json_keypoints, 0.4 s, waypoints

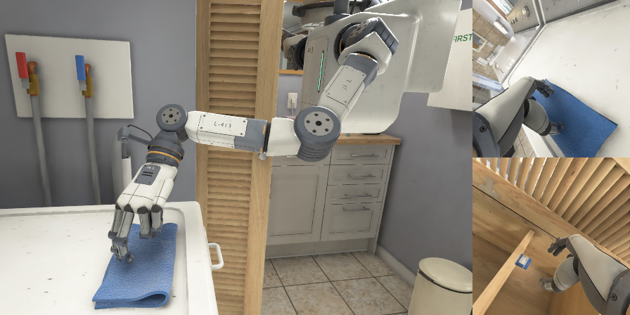R 399 -345 1170, 99 -3 -12, 3 100 -1, 59, tips 15 10 124, 24 84 126, 6 83 125, -10 40 66, -22 39 59. L 541 316 974, 0 1 -100, -48 -88 -1, 66, tips 15 -6 124, 24 -87 125, 6 -88 126, -10 -40 66, -22 -39 59. Camera 471 789 1256, -19 -95 -26, -98 19 4
{"right": {"points": [279.7, -341.4, 1184.2, 397.5, -384.7, 1169.9, 400.0, -306.0, 1169.4], "thumb": [15.1, 9.7, 124.1], "index": [24.1, 83.5, 125.5], "middle": [6.4, 83.4, 124.9], "ring": [-9.6, 40.4, 65.7], "little": [-21.6, 38.8, 59.4]}, "left": {"points": [541.5, 314.0, 1093.6, 520.3, 278.0, 973.1, 561.6, 353.5, 974.0], "thumb": [14.7, -6.4, 124.1], "index": [23.9, -87.3, 125.4], "middle": [5.9, -87.6, 125.7], "ring": [-9.5, -40.0, 66.1], "little": [-21.7, -39.5, 59.3]}}

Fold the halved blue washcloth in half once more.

{"right": {"points": [279.8, -341.5, 1184.1, 397.6, -385.0, 1169.8, 400.2, -305.8, 1169.3], "thumb": [15.2, 9.0, 124.5], "middle": [6.4, 83.5, 124.9], "ring": [-9.7, 40.4, 65.5], "little": [-21.3, 38.8, 58.9]}, "left": {"points": [544.4, 308.3, 1079.1, 522.9, 272.4, 958.8, 564.4, 347.5, 959.5], "thumb": [14.8, -6.5, 124.1], "index": [23.7, -88.1, 125.2], "middle": [6.3, -88.0, 125.6], "ring": [-9.6, -40.5, 65.7], "little": [-21.4, -39.5, 58.8]}}
